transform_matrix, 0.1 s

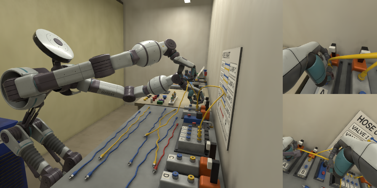R 959 260 266, 8 0 -100, 99 -9 8, 0, tips 24 49 134, 28 67 136, 9 56 79. L 1033 436 71, 24 -33 -91, -83 -56 -1, 0, tips 25 -43 132, 32 -69 135, 9 -56 79. Base. Camera 1027 -892 433, -30 93 -22, 95 32 1
right matrix: 0.086 0.993 0.082 0.959 0.996 -0.086 -0.004 0.260 0.003 0.082 -0.997 0.266; gripper: 0.000; thumb: 0.024 0.049 0.134; index: 0.028 0.067 0.136; middle: 0.009 0.056 0.079
left matrix: 0.509 -0.825 0.243 1.033 -0.756 -0.564 -0.331 0.436 0.411 -0.015 -0.912 0.071; gripper: 0.000; thumb: 0.025 -0.043 0.132; index: 0.032 -0.069 0.135; middle: 0.009 -0.056 0.079
base: 0.000 0.000 0.000

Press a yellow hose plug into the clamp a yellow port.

right matrix: 0.086 0.993 0.080 0.961 0.996 -0.086 -0.004 0.260 0.003 0.081 -0.997 0.265; thumb: 0.025 0.057 0.130; index: 0.029 0.059 0.132; middle: 0.009 0.056 0.078
left matrix: 0.513 -0.825 0.236 1.034 -0.756 -0.564 -0.331 0.436 0.407 -0.008 -0.914 0.062; thumb: 0.028 -0.056 0.127; index: 0.030 -0.056 0.127
